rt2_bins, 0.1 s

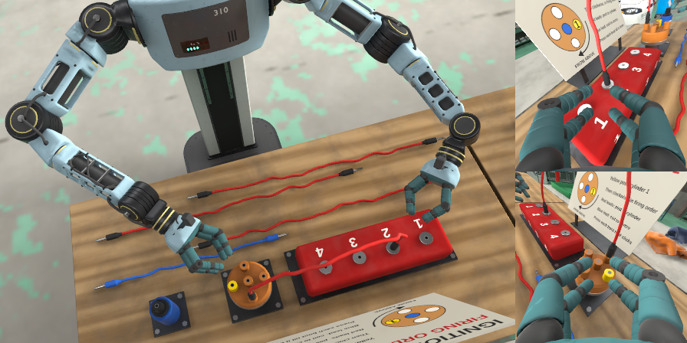R 625 -116 958, 68 61 -40, 72 -66 22, 22, tips 18 -19 131, 19 19 131, -19 19 131, -19 -19 131. L 638 364 926, 62 -68 -39, -78 -58 -22, 22, tips 19 19 131, 19 -19 131, -19 -19 131, -19 19 131. Base. Camera 907 -48 1878, -45 7 -89, 27 96 -6

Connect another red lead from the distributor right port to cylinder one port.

0 120 125 126 116 134 133 198 128 128 128 128 128 128 128 128 128 128 128 128 124 136 127 140 134 124 199 128 128 128 128 128 128 128 128 128 128 129 128 128 128 128
